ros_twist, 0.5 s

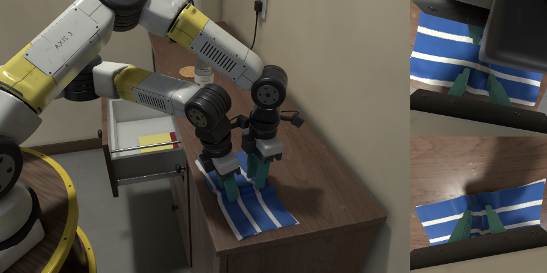R 553 -456 253, -3 2 -100, -59 -81 0, 32. L 493 -411 240, 17 -13 -98, -59 -81 0, 40. Camera -87 -698 884, 68 42 -60, 52 -85 0

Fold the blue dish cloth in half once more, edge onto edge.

right_twist: {linear: {x: 0.000, y: 0.002, z: -0.018}, angular: {x: 0.00, y: 0.00, z: 0.00}}
right_gripper: {position: 0.032}
left_twist: {linear: {x: 0.000, y: 0.000, z: 0.000}, angular: {x: 0.00, y: 0.00, z: 0.00}}
left_gripper: {position: 0.040}
